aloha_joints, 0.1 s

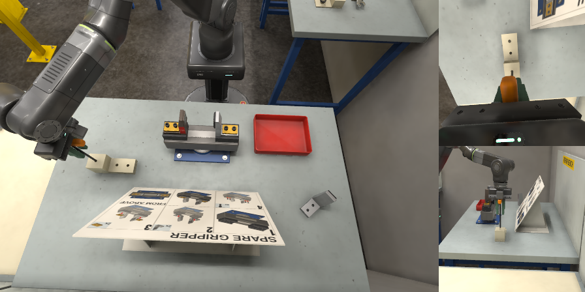R joints 29 55 46 0 78 -118, 612 -385 149, 0 0 -100, 100 -2 0, 17. Torso joints 486. Camera 830 9 719, -39 1 -92, -1 100 2
[0.510, 0.962, 0.808, -0.002, 1.368, -2.056, 0.15, 0.486]

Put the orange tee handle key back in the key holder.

[0.511, 0.967, 0.813, -0.002, 1.358, -2.057, 0.00, 0.486]
